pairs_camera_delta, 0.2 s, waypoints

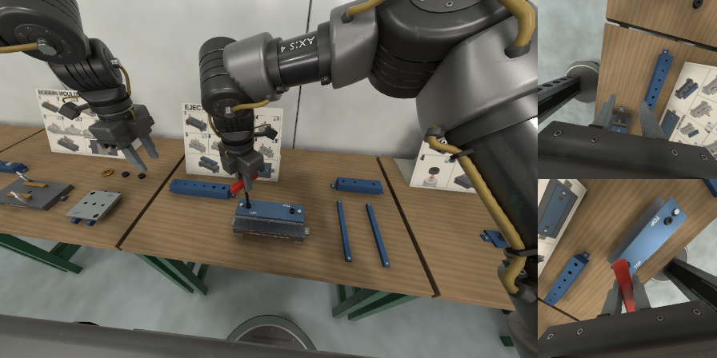R -65 16 488, 1 69 72, 72 50 -48, 18. L -308 -48 454, 0 70 71, 14 -71 69, 40. Base. Camera 577, 0 -70 -72

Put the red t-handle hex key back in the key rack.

R: position x=+0 y=-1 z=+0 rotation rx=+0.0 ry=-1.0 rz=-1.1 grip=-18 | L: position x=+1 y=+0 z=+0 rotation rx=+0.2 ry=-0.2 rz=+0.0 | base forward=+0 left=+0 turn_left=+0.0
